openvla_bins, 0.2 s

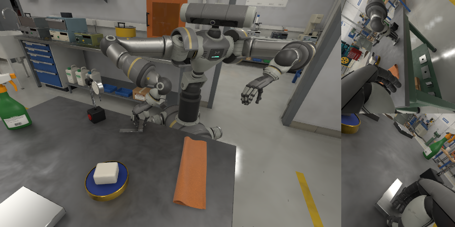R -134 49 719, -6 85 53, -98 5 -18, 14, tips 14 26 104, 18 53 105, 3 52 105, -10 51 102, -24 48 92. L 342 -52 683, -4 92 38, 99 -3 17, 48, tips 12 -9 105, 18 -70 105, 3 -70 106, -10 -70 102, -23 -72 92. Camera 453, 6 -84 -53

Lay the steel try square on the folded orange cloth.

131 110 115 128 125 126 1 128 128 128 128 128 128 128 128 128 128 128 128 128 128 128 128 128 128 128 128 128 151 128 128 128 128 128 128 128 128 128 128 128 128 128 128 128
